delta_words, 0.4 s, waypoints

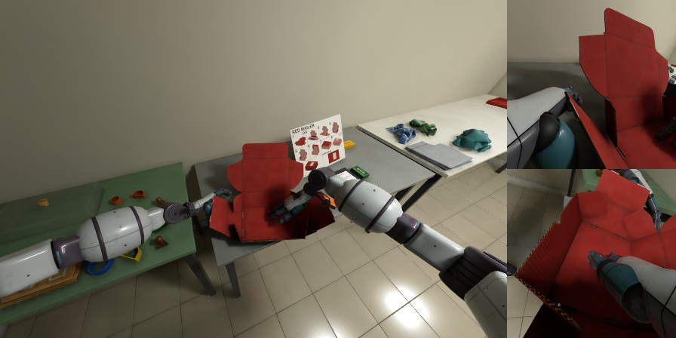R 206 713 437, 23 96 -13, -96 25 12, 35, tips 72 128 92, 38 177 119, 7 190 125. L -132 703 471, 73 67 -10, -15 2 -99, 119, tips 21 45 130, 30 -160 131, 6 -161 132. Base. Head 0 42. Camera 1516, 0 67 74, 100 0 0

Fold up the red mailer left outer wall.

R right 1 down 12 near 2 tipnear 2 tipright 5 close 4t500500500m495493508 L right 28 down 5 away 2 tipaway 1 tipright 1t500500500i500500500m500500500 B500500500
